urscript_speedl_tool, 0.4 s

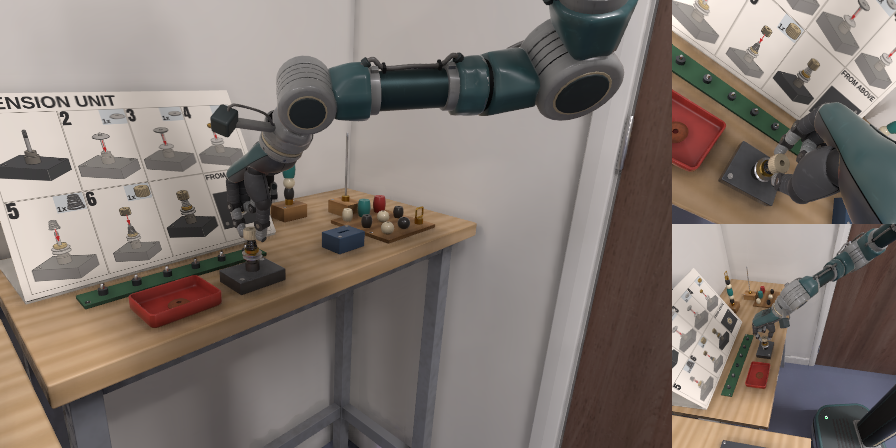R -120 222 634, 0 100 0, -69 0 72, 7, tips 9 31 125, 19 61 125, 7 44 70, -10 42 63, -22 40 57. Base. Camera 1154, 1 31 95, 100 -2 0

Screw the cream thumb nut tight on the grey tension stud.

speedl(in_tool([0.000, 0.000, 0.000, 0.00, 0.00, 0.00]), a=5)
rq_move(231)
set_thumb([-0.006, -0.044, 0.010])
set_index([-0.011, 0.043, 0.012])
set_middle([0.000, 0.000, 0.000])
set_ring([0.000, 0.000, 0.000])
set_little([0.000, 0.000, 0.000])
set_base([0.000, 0.000, 0.000])
